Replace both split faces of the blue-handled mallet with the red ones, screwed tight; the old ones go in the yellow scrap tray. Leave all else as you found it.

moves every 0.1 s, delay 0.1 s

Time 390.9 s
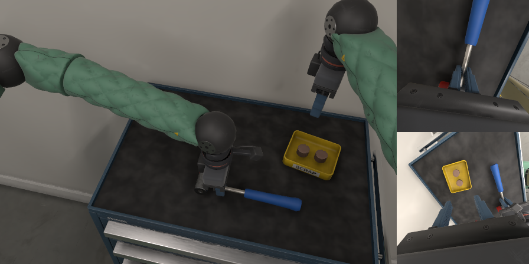C551 R566652394500600503454503411052e587631272 L513702367509600497478499402010e388634409

hold
hold
R498498499
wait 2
L499499499
L499500499
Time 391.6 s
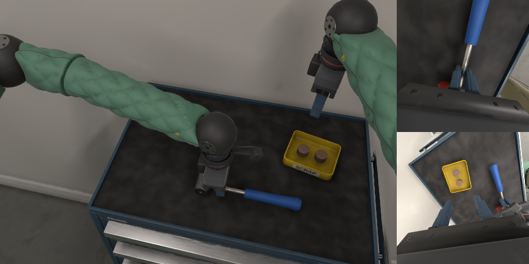C551 R565652394500600503454503411052e587631271 L513702367509600497479499402010e388635409

L499501499
L499501499
L499501499
L499500499
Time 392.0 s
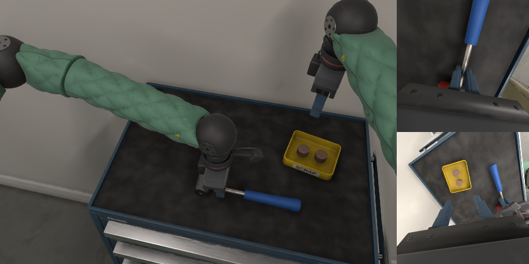C551 R566652394500600503454503411052e587631271 L513704367510599497479499402010e388636409

L498501500501500499500
L497501500
L497502499
L498501499
